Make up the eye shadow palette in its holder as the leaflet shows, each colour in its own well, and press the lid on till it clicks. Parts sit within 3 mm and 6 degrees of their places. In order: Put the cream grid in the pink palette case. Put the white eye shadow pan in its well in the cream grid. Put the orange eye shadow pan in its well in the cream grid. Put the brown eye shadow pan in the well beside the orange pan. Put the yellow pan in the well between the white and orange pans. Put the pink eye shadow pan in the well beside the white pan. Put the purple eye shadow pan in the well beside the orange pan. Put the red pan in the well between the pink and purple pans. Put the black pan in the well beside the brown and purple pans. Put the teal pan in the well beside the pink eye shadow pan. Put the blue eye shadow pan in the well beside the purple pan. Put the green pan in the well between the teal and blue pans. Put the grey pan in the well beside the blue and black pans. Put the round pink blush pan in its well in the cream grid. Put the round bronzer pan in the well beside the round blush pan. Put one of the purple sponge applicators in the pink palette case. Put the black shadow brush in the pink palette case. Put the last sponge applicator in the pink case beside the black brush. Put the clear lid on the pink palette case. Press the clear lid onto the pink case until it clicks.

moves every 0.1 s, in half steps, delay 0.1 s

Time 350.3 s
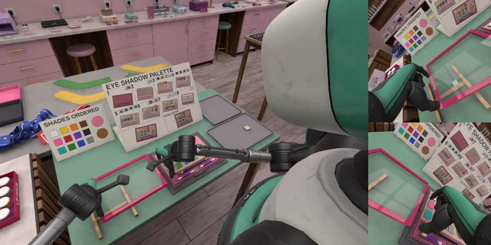C541 R489651361500600500443500582051t515502624i515592626m506544574r490541566l478539559e586621349 L437651325500600501556500417049t515497624i515410625m506456574r490460566l479461560e436577224

Ri500510498
Rt500491498i501507498
hold
hold
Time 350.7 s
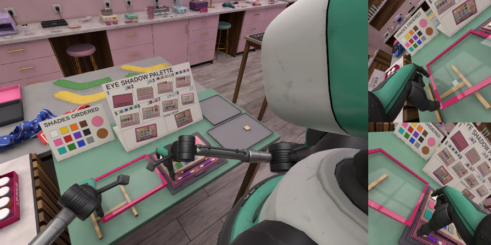C541 R489651361500600500443500582069t515490624i515605624m506544574r490541566l478539559e586621349 L437651325500600501556500417049t515497624i515410625m506456574r490460566l479461560e436577224

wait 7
R499500502499500502500t500502501i499494502 L499500502t500497500i500503500
R496500505t500505502i499489502 L497500503501500498500t500494500i500506500
R494500506497500503500 L492500504501500496500i500506500
R491498507494500504500t500505501i500495500 L488500504502500494500t500495500i500506500
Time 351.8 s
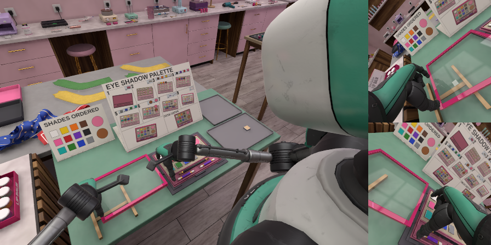C541 R489651361499600500443500582067t515489624i515600625m506544574r490541566l478539559e586621349 L437651326501600501556500417044t515494624i515413625m506456574r490460566l479461560e436577225

R491498507494500506500t500505500i500497499 L485502505503500492500t500495500i500506500
R490498509494500506500t500505500i500496500 L485502505503500491500t500495500i500506500
R490500511493500508500t500504500i500495500 L485502505504498489500i500505500
R488500510493500508500t500505500i500494500 L487504506504498489500t500496500i500505500
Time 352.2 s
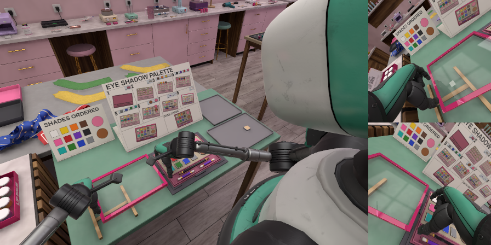C541 R487651363496600496443501582056t515497625i515592625m506544574r490541566l478539559e586621349 L434651327506600502556499417034t515488624i515421625m506456574r490460566l479461560e436577224

R490504509491500507500 L487506506504500489500i500504500
R490506509490500509500t500504500i500495500 L487508506506500489500t500496500i500504500
R490506509490502509500t500504500i500494500 L487508506506500489500t500496500i500504500
R491506507493502508500t500504500 L487508506504498489500t501496500i500504500
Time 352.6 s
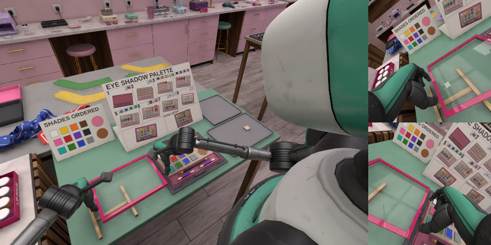C541 R484652364490599490443503582048t515502625i515586625m506544574r490541566l478539559e587621349 L432653328514599506556497417028t515484624i515426625m506456574r490460566l479461560e436577225

R493506508493500508500t500504500i500495500 L490508505503498491500t500496500i500504500
R495506507493500508500t500504500i500495500 L492506504503500491500t500496500i500504500
R496504505494500506500t500504500i500495500 L492506504503500492500t500496500i500504500
R496502505494500504500t500504500i500495500 L492504504503500492500t500496500i500504500
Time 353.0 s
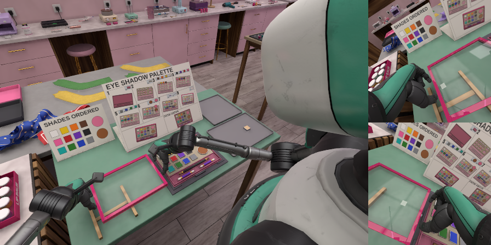C541 R482653366485598484443504582040t515507625i515579625m506544574r490541566l478539559e588621349 L430654329521597509556495417020t515479624i515431625m506456574r490460566l479461560e436577225

R498502506496500505500t500504500i500495500 L496504501t500496500i500504500
R499504504t500504500i500495500 L498502499501500496500t500496500i500504500
Rt500504500i500495500 Lt500496500i500504500
Rt500504500i500495500 Lt500496500i500504500
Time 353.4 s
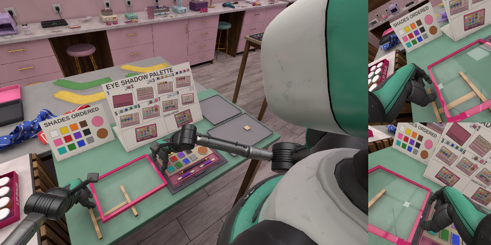C541 R481654367482596481443505582032t515511625i515573625m506543574r490541566l478539559e588622349 L429655330525596510556494417013t515474624i516435625m506456574r490460566l479461560e436577226

Rt500505500i500495500 L500500500t500496500i500505500
Rt500505500i500495500 Lt500496500i500505500
Rt500505500i500495500 Lt500496500i501505500
Rt500505500i500495500 Lt500496500i501505500
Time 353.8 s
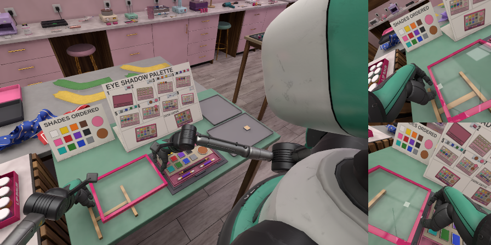C541 R481654367482596481443505582023t515517625i515567625m506543574r490541566l478539559e588622349 L429655330525596510556494417006t515469624i516441625m506456574r490460566l479461560e436577226

Rt499505500i500495500 Lt500496500i501505500
Rt499505500i500495500 Lt499496500i500505500
Rt500506500i501495500 Lt499496500i500504500
Rt500506500i500494500 Lt500496500
